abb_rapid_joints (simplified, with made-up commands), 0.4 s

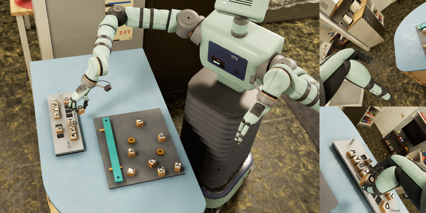R joints 81 76 -74 92 79 -69 82, 628 -355 91, 0 0 -100, 96 -29 0, 21, tips 13 21 104, 17 54 106, 3 55 105. L joints 88 89 -37 116 124 -112 87, 484 283 336, 0 0 -100, -100 0 0, 81, tips 13 10 103, 18 -89 104, 3 -90 105. Torso joints 184. Base. Camera 1359 541 1308, -57 -39 -72, -63 77 8
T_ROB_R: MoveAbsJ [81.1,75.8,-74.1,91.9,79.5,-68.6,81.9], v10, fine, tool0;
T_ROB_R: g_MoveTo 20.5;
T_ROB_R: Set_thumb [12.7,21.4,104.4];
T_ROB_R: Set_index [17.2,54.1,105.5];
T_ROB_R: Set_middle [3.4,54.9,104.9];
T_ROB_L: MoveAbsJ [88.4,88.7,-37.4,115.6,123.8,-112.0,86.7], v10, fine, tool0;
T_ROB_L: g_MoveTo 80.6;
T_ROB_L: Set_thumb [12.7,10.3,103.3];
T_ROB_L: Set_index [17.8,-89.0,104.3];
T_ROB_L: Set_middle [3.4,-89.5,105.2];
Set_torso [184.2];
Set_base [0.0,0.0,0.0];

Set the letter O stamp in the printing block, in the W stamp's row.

T_ROB_R: MoveAbsJ [79.8,77.2,-74.7,86.3,79.6,-72.7,91.2], v200, fine, tool0;
T_ROB_R: g_MoveTo 6.1;
T_ROB_R: Set_thumb [14.8,42.5,97.6];
T_ROB_R: Set_index [16.8,39.1,100.4];
T_ROB_R: Set_middle [3.7,48.7,102.3];
